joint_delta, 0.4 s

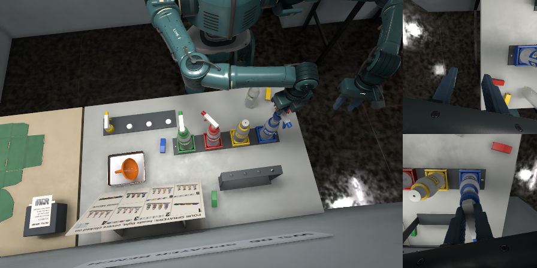R joints 90 -13 -85 66 -92 95 -115, 423 151 261, 0 0 -100, -24 97 0, 15. L joints 105 76 -103 109 -89 82 18, 434 374 254, 14 -4 -99, -26 -97 0, 40. Torso joints 443. Base. Camera 749 -167 1021, -34 3 -94, 13 99 -1

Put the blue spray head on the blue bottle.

R496501497497497496495494 B500500500
